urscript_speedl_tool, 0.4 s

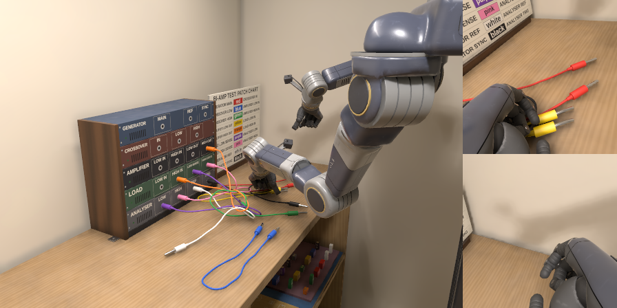R 243 303 1341, -35 90 25, 58 0 81, 12, tips 17 28 107, 17 66 108, 7 44 74, -10 41 66, -21 39 59. L 143 479 1167, 42 90 12, 28 0 -96, 12, tips 17 -28 107, 17 -66 108, 6 -44 74, -10 -40 66, -22 -39 59. Base. Camera 1311, 0 28 96, 100 1 0

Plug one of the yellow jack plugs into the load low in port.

speedl(in_tool([0.000, 0.000, 0.000, 0.00, 0.00, 0.00]), a=5) # right
rq_move(222) # right
set_thumb([0.000, 0.000, 0.000]) # right
set_index([0.000, 0.000, 0.000]) # right
set_middle([0.000, 0.000, 0.000]) # right
set_ring([0.000, 0.000, 0.000]) # right
set_little([0.000, 0.000, 0.000]) # right
speedl(in_tool([0.062, 0.010, 0.021, -0.05, -0.42, 0.11]), a=5) # left
rq_move(224) # left
set_thumb([0.000, 0.000, 0.000]) # left
set_index([0.000, 0.000, 0.000]) # left
set_middle([0.000, 0.000, 0.000]) # left
set_ring([0.000, 0.000, 0.000]) # left
set_little([0.000, 0.000, 0.000]) # left
set_base([0.000, 0.000, 0.000])
